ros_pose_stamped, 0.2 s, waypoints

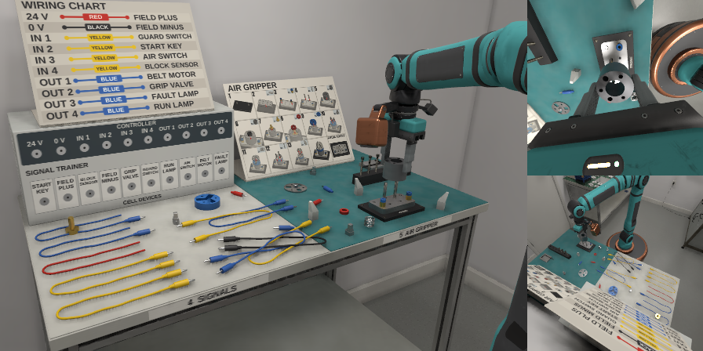R 593 -20 125, 0 0 -100, -90 -43 0, 57. Base. Camera -397 497 485, 92 -17 -35, -17 -98 2
pose: {position: {x: 0.5926, y: -0.0203, z: 0.1247}, orientation: {x: 0.846, y: -0.533, z: 0.001, w: 0.000}}
gripper: {position: 0.0573}
base: {forward: 0.0000, left: 0.0000, turn_left: 0.000}

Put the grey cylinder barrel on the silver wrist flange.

pose: {position: {x: 0.5893, y: -0.0215, z: 0.1179}, orientation: {x: 0.846, y: -0.534, z: 0.000, w: 0.002}}
gripper: {position: 0.0462}
base: {forward: -0.0001, left: 0.0004, turn_left: 0.000}
